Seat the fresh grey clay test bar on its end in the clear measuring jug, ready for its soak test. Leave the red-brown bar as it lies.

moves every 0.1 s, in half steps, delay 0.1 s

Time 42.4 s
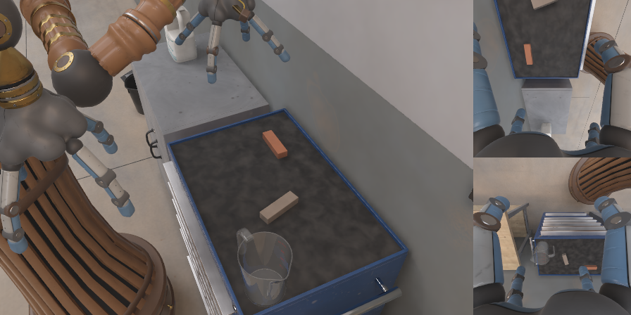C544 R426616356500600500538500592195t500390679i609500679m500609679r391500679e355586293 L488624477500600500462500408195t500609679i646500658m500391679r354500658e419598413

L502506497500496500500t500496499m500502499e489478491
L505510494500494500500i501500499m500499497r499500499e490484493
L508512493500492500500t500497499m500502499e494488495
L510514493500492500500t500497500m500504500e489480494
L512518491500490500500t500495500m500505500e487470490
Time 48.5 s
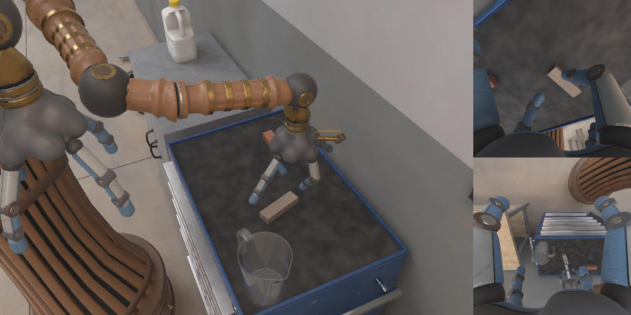C544 R426616356500600500538500592195t500390679i609500679m500609679r391500679e355586293 L528698437500600500564500423056t500538679i646500658m500463679r354500658e426609419

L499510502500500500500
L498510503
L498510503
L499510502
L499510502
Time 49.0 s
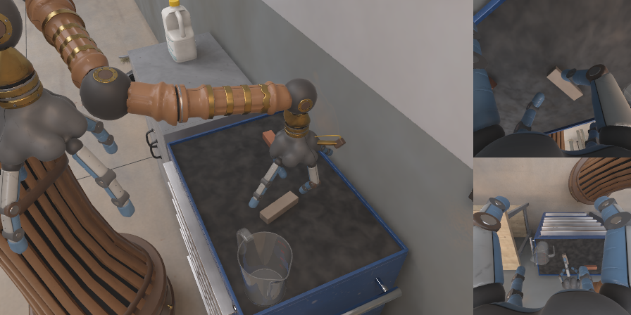C544 R426616356500600500538500592195t500390679i609500679m500609679r391500679e355586293 L528701436500600500563500423056t500538679i646500658m500463679r354500658e426611420

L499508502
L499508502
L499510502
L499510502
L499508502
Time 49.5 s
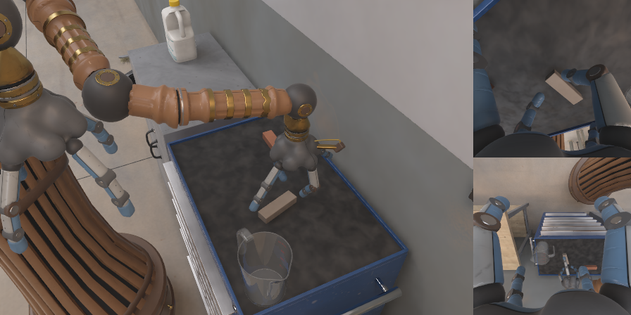C544 R426616356500600500538500592195t500390679i609500679m500609679r391500679e355586293 L528704436500600500563500423056t500538679i646500658m500463679r354500658e426613421

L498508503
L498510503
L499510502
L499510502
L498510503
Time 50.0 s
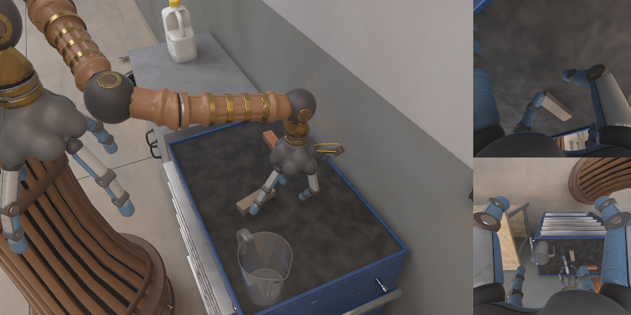C544 R426616356500600500538500592195t500390679i609500679m500609679r391500679e355586293 L528707436500600500563500423056t500538679i646500658m500463679r354500658e427615421

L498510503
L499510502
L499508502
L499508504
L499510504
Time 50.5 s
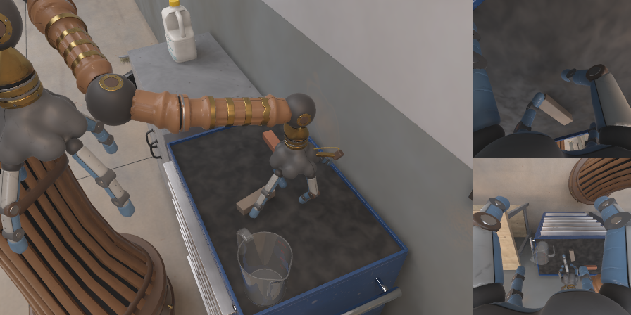C544 R426616356500600500538500592195t500390679i609500679m500609679r391500679e355586293 L528710436500600500563500423056t500538679i646500658m500463679r354500658e427617422

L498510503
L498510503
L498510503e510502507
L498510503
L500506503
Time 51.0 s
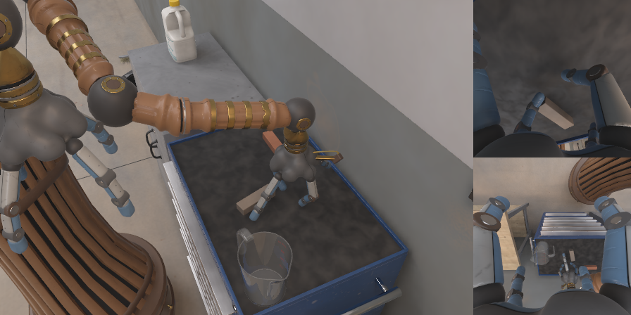C544 R426616356500600500538500592195t500390679i609500679m500609679r391500679e355586293 L528714436500600500563500423056t500538679i646500658m500463679r354500658e427618423

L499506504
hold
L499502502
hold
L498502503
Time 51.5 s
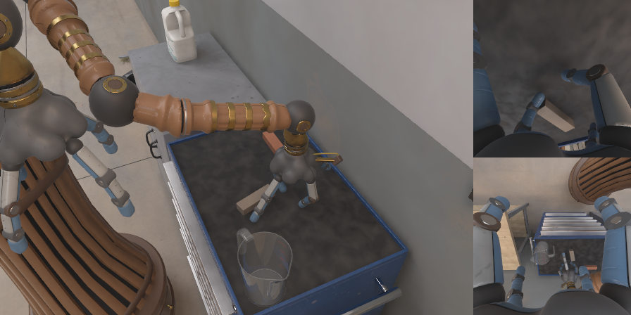C544 R426616356500600500538500592195t500390679i609500679m500609679r391500679e355586293 L528715436500600500563500423056t500538679i646500658m500463679r354500658e427619423

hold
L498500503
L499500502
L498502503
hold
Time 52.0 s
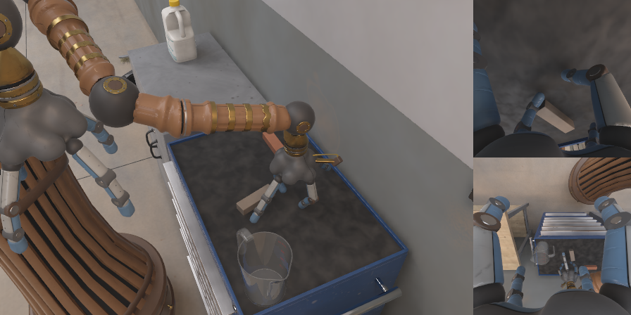C544 R426616356500600500538500592195t500390679i609500679m500609679r391500679e355586293 L528716436500600500563500423056t500538679i646500658m500463679r354500658e427619423

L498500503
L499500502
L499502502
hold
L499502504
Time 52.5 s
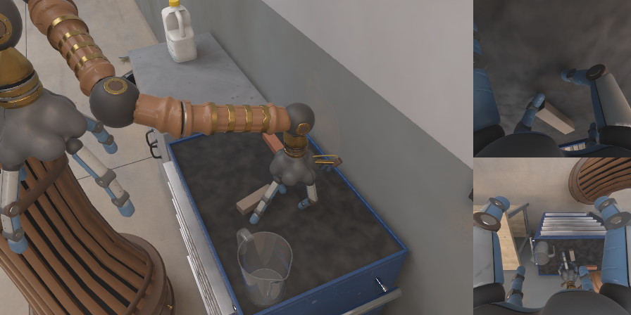C544 R426616356500600500538500592195t500390679i609500679m500609679r391500679e355586293 L528717436500600500563500423056t500538679i646500658m500463679r354500658e427619423

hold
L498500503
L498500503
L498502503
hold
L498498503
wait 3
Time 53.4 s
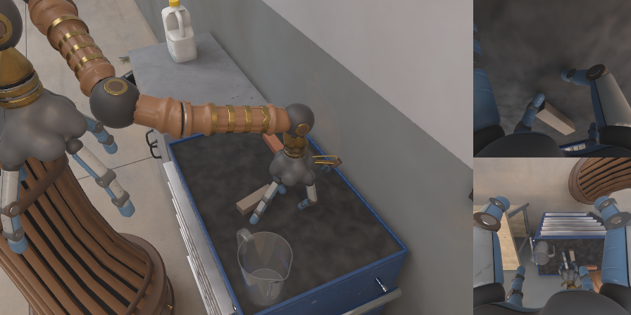C544 R426616356500600500538500592195t500390679i609500679m500609679r391500679e355586293 L528718436500600500563500423056t500538679i646500658m500463679r354500658e427620424

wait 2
L500494503
L500490503
L498486503
L496486505
L494484508
L491484511
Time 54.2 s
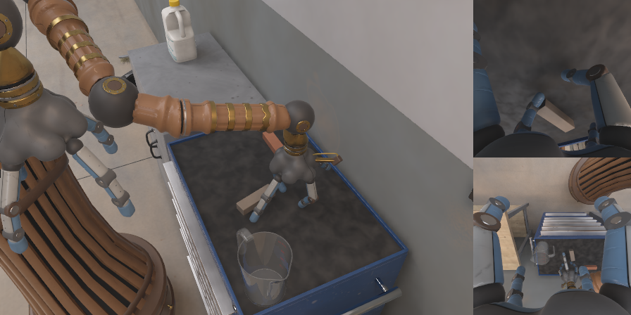C544 R426616356500600500538500592195t500390679i609500679m500609679r391500679e355586293 L528715436500600500563500423056t500538679i646500658m500463679r354500658e427619423

L492486514500502500500
L488486516
L485486519
L484488521
L483492522
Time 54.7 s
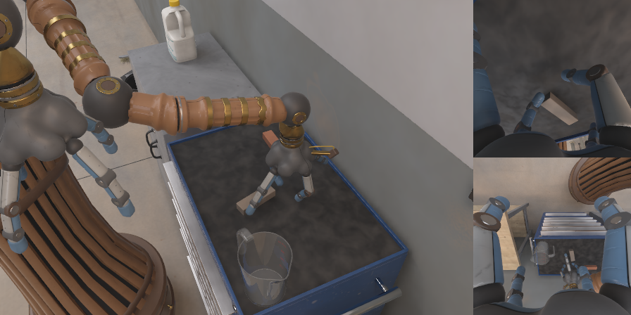C544 R426616356500600500538500592195t500390679i609500679m500609679r391500679e355586293 L525711439500600500563500422056t500538679i646500658m500463679r354500658e425618421

L484494521499502502500
L483494519
L481496518
L476498515e492498494
L476500512500502500500
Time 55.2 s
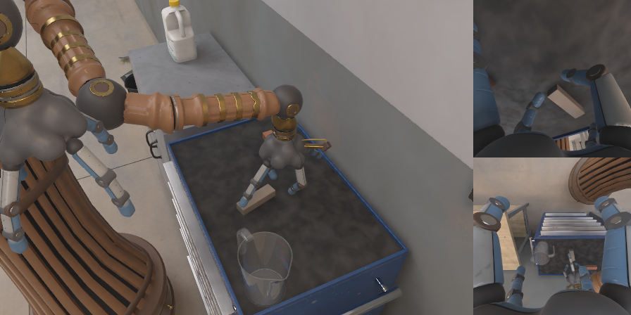C544 R426616356500600500538500592195t500390679i609500679m500609679r391500679e355586293 L521710444500600500562500421056t500538679i646500658m500463679r354500658e422618419

L478502509
L481504505
L482506501
L484508498
L485510496500502500500
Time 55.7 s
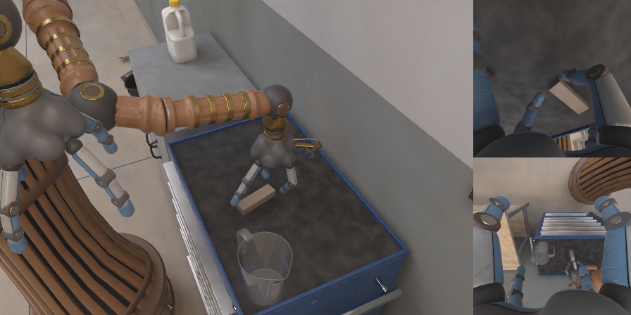C544 R426616356500600500538500592195t500390679i609500679m500609679r391500679e355586293 L515711445500600500561500421056t500538679i646500658m500463679r354500658e417618417

L488512496
L491512496
L492512497
L493512500
L494510501
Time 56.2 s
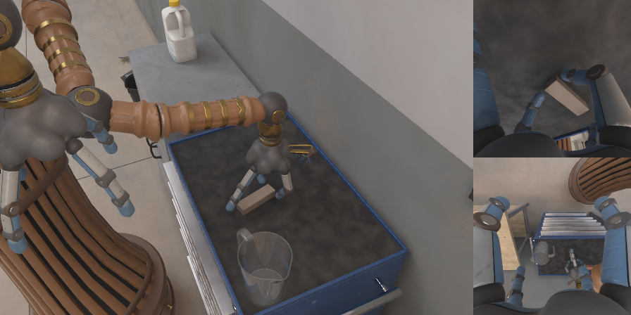C544 R426616356500600500538500592195t500390679i609500679m500609679r391500679e355586293 L513715444500600500560500420056t500538679i646500658m500463679r354500658e415620416

L497510500
L499508502500502500500
hold
L498500503
hold
